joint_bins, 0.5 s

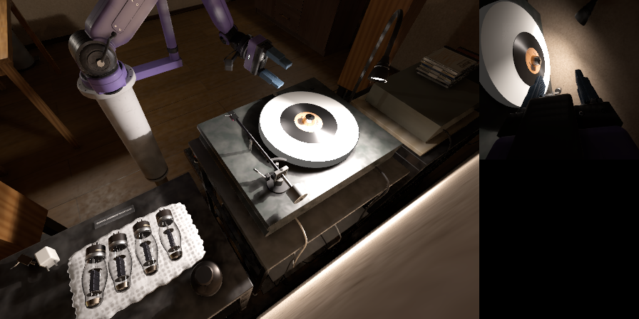R joints -2 -94 50 105 -94 75 64, 295 441 241, 94 27 -21, 20 6 98, 62. Camera 738 29 633, -50 31 -81, 52 85 0

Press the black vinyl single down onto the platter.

done
